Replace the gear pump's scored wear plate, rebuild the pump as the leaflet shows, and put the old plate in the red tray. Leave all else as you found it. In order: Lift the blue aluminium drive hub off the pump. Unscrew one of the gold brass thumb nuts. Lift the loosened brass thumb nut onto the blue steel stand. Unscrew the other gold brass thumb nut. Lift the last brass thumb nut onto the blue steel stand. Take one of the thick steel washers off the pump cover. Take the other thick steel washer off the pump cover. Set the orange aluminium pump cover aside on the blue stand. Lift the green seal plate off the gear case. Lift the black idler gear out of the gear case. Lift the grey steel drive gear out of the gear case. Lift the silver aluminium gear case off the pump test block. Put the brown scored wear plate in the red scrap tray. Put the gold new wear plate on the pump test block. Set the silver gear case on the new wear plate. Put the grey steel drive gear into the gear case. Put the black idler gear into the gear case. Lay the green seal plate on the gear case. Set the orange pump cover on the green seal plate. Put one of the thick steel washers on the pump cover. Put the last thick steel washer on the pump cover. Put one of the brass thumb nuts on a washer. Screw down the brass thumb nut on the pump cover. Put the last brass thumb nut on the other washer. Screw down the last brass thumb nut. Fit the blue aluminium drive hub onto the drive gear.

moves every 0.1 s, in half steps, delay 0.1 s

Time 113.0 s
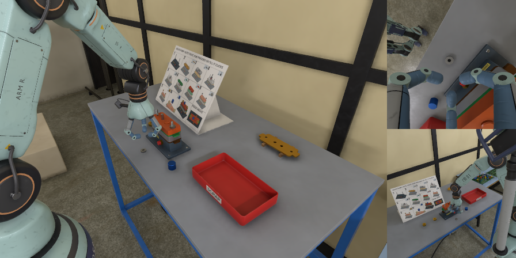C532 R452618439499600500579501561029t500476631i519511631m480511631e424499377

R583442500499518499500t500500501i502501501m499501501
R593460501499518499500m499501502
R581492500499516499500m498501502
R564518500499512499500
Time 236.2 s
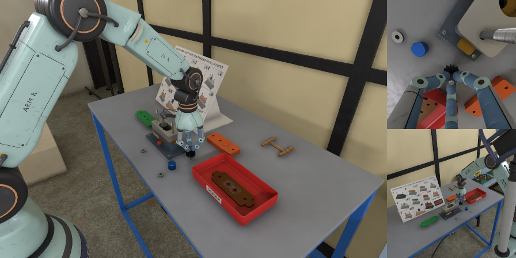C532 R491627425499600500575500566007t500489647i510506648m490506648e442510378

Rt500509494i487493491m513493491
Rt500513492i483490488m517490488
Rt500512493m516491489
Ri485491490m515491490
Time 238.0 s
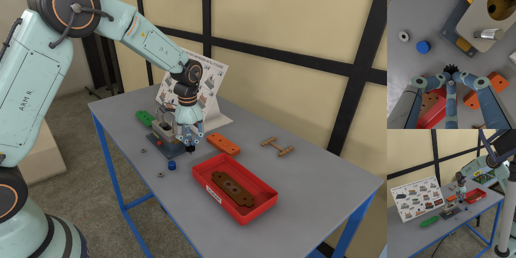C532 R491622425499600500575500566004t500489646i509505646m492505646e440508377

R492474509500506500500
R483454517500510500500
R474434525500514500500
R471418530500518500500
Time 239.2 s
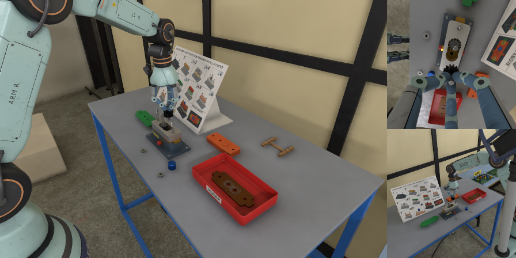C532 R471601446501600500596500528004t500489646i509505646m492505646e427503380

R490548510
R494534503
R497526500
R499514501
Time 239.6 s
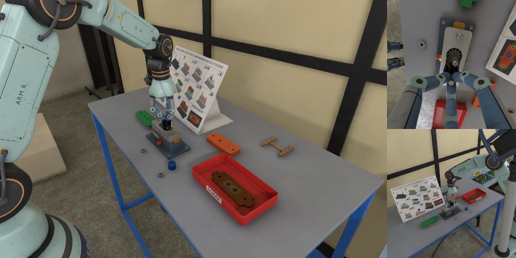C532 R469610448500600500597500525004t500489646i509505646m492505646e429506383

R500504500
hold
hold
hold
R501502501500502500500i485490489
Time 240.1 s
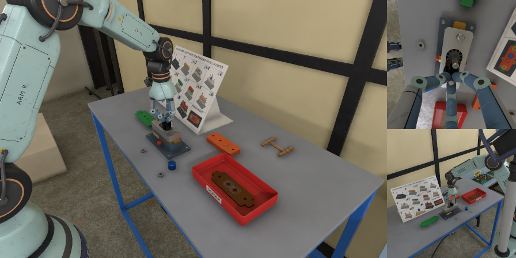C532 R469611448500600500597500525004t500489646i509505646m492505646e429506383

R501504501
R501502501
hold
hold
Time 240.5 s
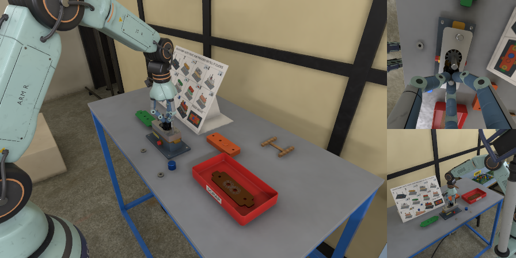C532 R470611448500600500597500524004t500489646i509505646m492504646e429506383

R500502500
R500504500
R500504500
R500504500
hold
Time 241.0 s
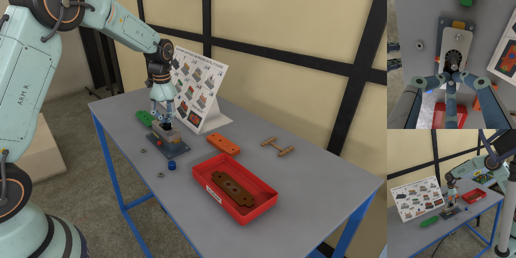C532 R470612448500600500597500524004t500489646i509505646m492504646e429507384

hold
hold
R500502500
R500504500
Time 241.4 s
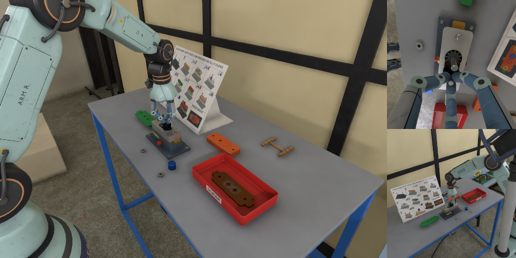C532 R470613448500600500597500524004t500489646i509505646m491504646e429507384

R500504500t500512494i486490491
hold
hold
R500496500
R500490500
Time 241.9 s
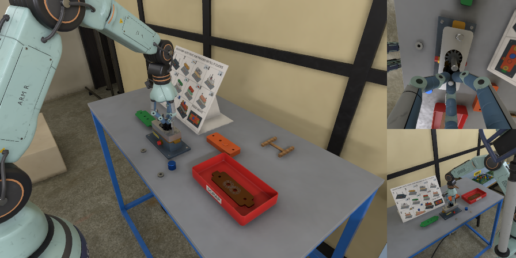C532 R470613448500600501597500524004t500489646i509504646m491504646e429507384

R500490500
hold
hold
hold
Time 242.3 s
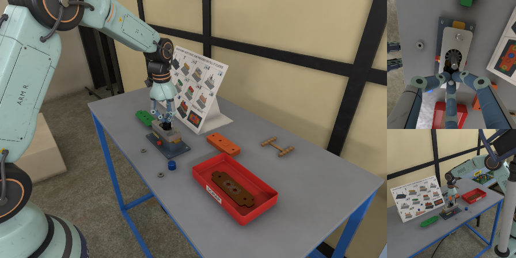C532 R470611448500600500597500524004t500489646i509504646m492504646e429506383

R500502500
R500504500
R500504500
R500504500
hold
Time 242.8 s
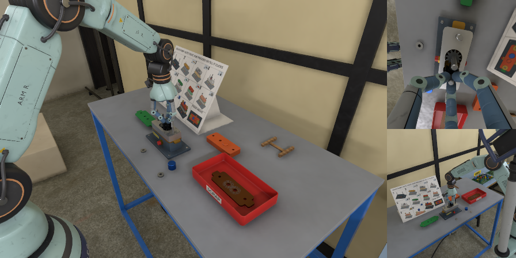C532 R470612448500600500597500524004t500489646i509504646m492504646e429507384

hold
hold
R500502500
R500504500
hold
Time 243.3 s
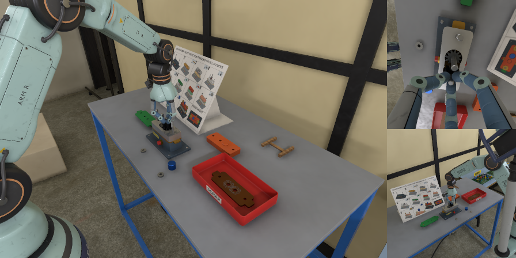C532 R470613448500600501597500524004t500489646i509504646m492504646e429507384

hold
R499496501
R499490501
R500490500
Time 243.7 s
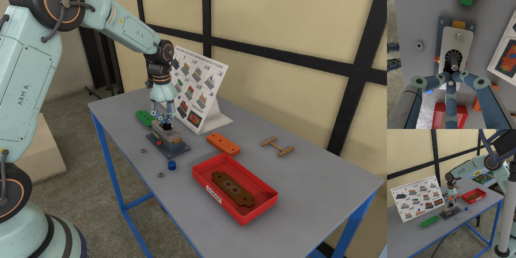C532 R470612448500600500597500524004t500489646i509504646m492504646e429506383

hold
Ri485491491m514491491
hold
hold
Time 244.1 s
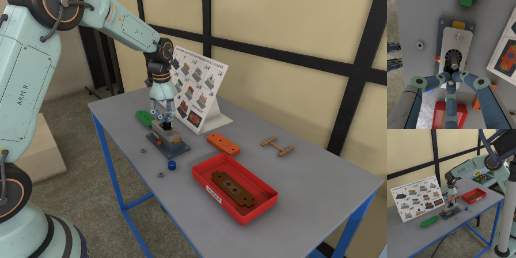C532 R470611448500600500597500524004t500489646i509505646m492504646e429506383

hold
R500500497
hold
hold
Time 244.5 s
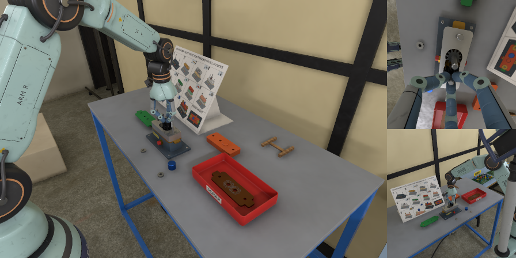C532 R470611448500600500597500524004t500489646i509505646m491504646e429506383

hold
R500502500
R500504500
R500504500
R500504500
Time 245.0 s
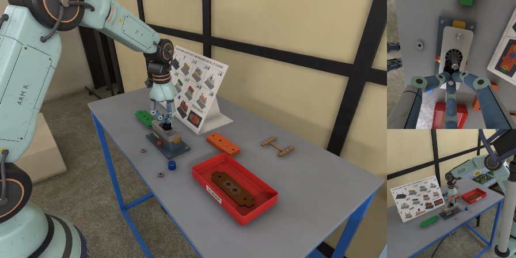C532 R470612448500600500597500524004t500489646i509505646m491504646e429506383

hold
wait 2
R500502500
hold
R500502500
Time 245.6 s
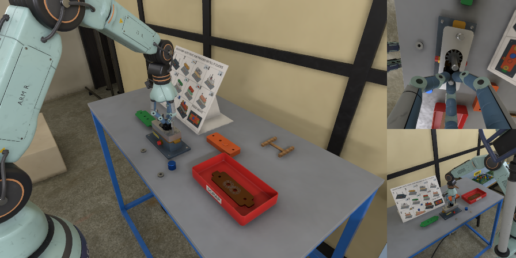C532 R470613448500600500597500524004t500489646i509505646m491504646e429507384

hold
hold
hold
R500500500500488500500
R500502500500476500500
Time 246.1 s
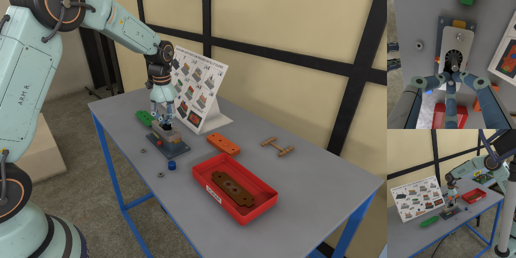C532 R470613448500600500597500525004t500489646i509505646m491504646e429507384

R500502500500468500500
R500504500500468500500
R500512500500478500500
R499520499500488500500
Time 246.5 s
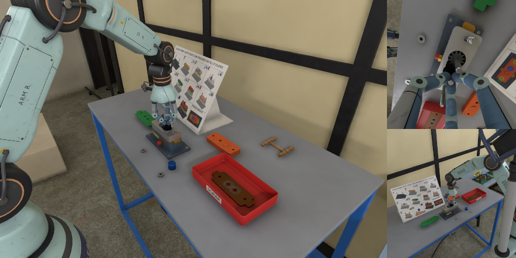C532 R470615448500600501588500547004t500489646i509505646m491504646e430507384

R500520500
R500516500
hold
hold
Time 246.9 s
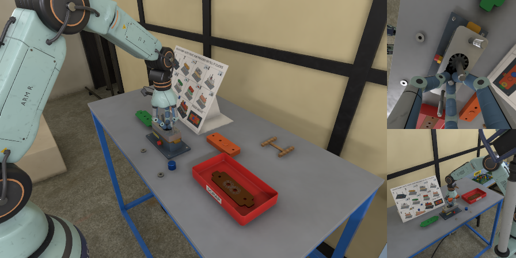C532 R470618448500600500587500549004t500489646i509505646m491504646e431508385

Rt500513493i486490490
hold
R500500500t500510495i489492493m511493494
Rt500503498i496497498m504498498
Rt500499500i501501500m499500500
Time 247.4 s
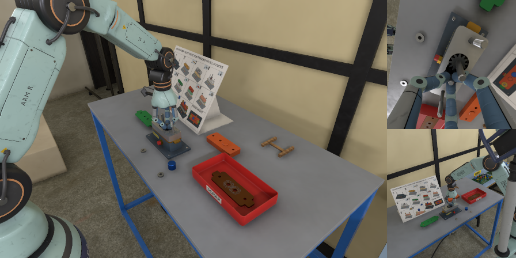C532 R470618448500600501587500549005t500489646i509505646m491504646e431508385

Rt500497500i503502500m497501500
Rt500495500i504502500m496502500
hold
Rt500498500i503502500m497502500
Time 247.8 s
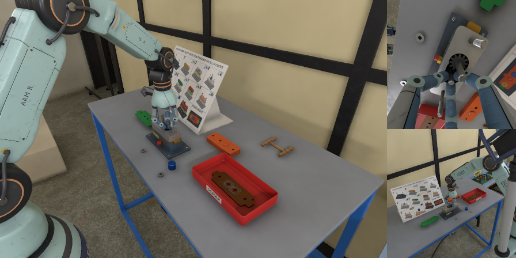C532 R470618448500600501587500549013t500484646i513507647m487506647e431508385

Rm498502500
Rt500499500i502501500m498502500
hold
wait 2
R500488500
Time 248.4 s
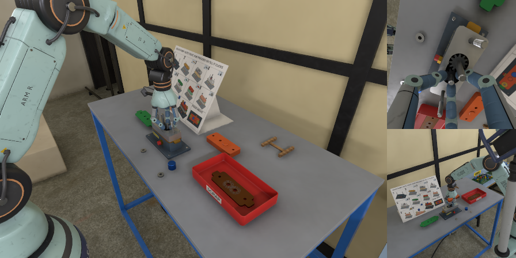C532 R470618448500600501587500549018t500482646i515508647m485508647e431508385

R499474501t500494501i506504500m495504500
R499456501t500482501i516509500m484510500
R496444504t500471500i525515500m475515500
R486444523t500472500i525514500m475515500
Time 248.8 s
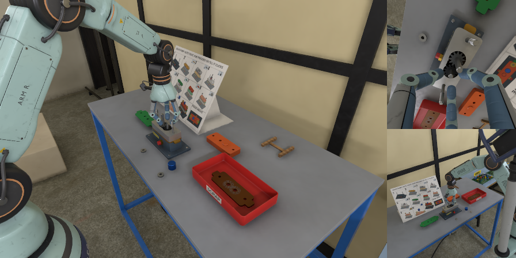C532 R469609448500600501587500549050t500466647i528516647m472516647e429506383

R474454547500498500500m483510500
R462474569500496500500
R454492583499496501500
R452508587499496501500i501501500
